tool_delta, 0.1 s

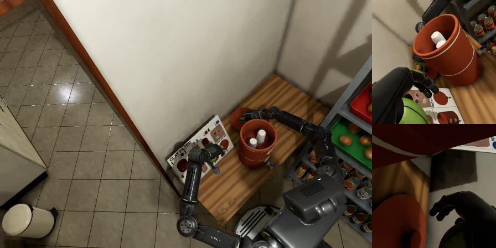R 225 1540 845, -12 84 53, -98 -1 -22, 61, tips 15 9 125, 24 85 126, 6 85 125, -10 40 66, -21 39 60. L -2 1277 471, 0 100 0, -72 0 -70, 55, tips 15 -12 125, 24 -82 125, 6 -82 125, -10 -40 66, -21 -39 60. Base. Camera 1645, -11 88 47, 99 13 0

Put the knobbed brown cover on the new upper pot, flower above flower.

R501499506500500499500t500501500i500500500m500499500l500500500 L500500500500500500501t500500500m500500500r500500500l500500500 B500500500
